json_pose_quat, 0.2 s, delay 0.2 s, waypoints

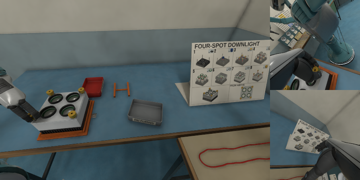R 538 -181 332, 0 0 -100, 100 -1 0, 96, tips 15 -12 123, 21 106 124, 4 106 125. L 233 459 124, 0 0 -100, -3 100 0, 16, tips 16 -32 124, 21 -62 124, 4 -65 125. Base. Camera 202 39 436, 67 35 -66, 46 -89 0
{"right": {"position": [0.538, -0.181, 0.332], "rotation": [0.001, -0.710, -0.704, 0.001], "gripper": 0.096, "thumb": [0.015, -0.012, 0.123], "index": [0.021, 0.106, 0.124], "middle": [0.004, 0.106, 0.125]}, "left": {"position": [0.233, 0.459, 0.124], "rotation": [0.001, -0.014, 1.000, 0.001], "gripper": 0.016, "thumb": [0.016, -0.032, 0.124], "index": [0.021, -0.062, 0.124], "middle": [0.004, -0.065, 0.125]}, "base": [0.000, 0.000, 0.000]}

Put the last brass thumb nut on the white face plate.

{"right": {"position": [0.537, -0.180, 0.331], "rotation": [0.000, -0.707, -0.707, 0.000]}, "left": {"position": [0.233, 0.460, 0.121], "gripper": 0.002, "thumb": [0.017, -0.044, 0.120], "index": [0.020, -0.057, 0.123], "middle": [0.005, -0.058, 0.122]}, "base": [0.000, -0.001, 0.000]}
